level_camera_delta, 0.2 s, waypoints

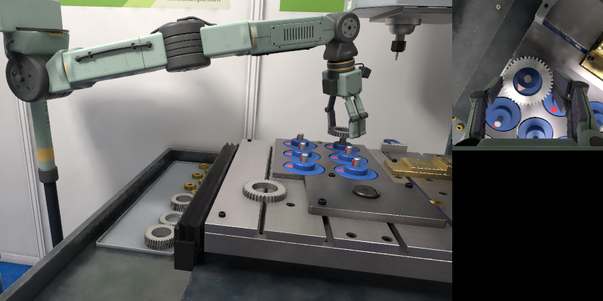R 311 193 870, 22 97 10, 41 1 -91, 81. Base. Camera 1111, 1 29 96, 100 -4 0

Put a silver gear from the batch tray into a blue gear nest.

R500510500500500500488 B500500500
